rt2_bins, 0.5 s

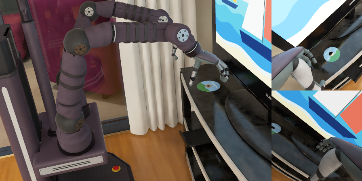R 628 -252 861, 0 0 -100, 100 0 0, 114, tips 15 -24 137, 21 109 141, 4 109 141, -13 110 136, -28 111 118. L 677 208 767, -4 -5 -100, -97 25 2, 38, tips 16 -4 133, 15 -77 129, 7 -35 80, -9 -32 70, -22 -32 63. Camera 179 -1461 1534, 12 87 -47, 97 -19 -12

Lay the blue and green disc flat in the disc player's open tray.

0 128 128 128 128 128 128 0 128 128 128 128 128 128 128 128 128 128 128 128 128 128 128 163 76 69 123 130 103 204 128 119 128 129 136 126 128 128 125 128 128 125 128 128 126
